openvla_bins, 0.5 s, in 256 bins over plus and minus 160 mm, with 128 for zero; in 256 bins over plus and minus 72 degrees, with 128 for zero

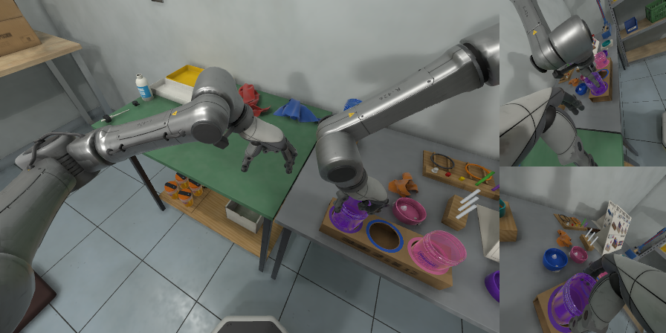R 278 109 572, 0 66 75, 100 0 0, 69, tips 12 9 134, 26 95 136, 7 94 135, -12 47 60. L 44 4 550, 0 66 75, -100 7 -6, 96, tips 9 5 134, 26 -107 135, 7 -107 136, -11 -43 71. Base. Camera 607, 0 -66 -75

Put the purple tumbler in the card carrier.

128 131 132 128 128 128 133 128 128 127 128 128 128 128 128 128 128 128 128 128 128 128 128 128 128 236 128 128 128 128 128 128 128 128 128 128 128 128 128 128 128
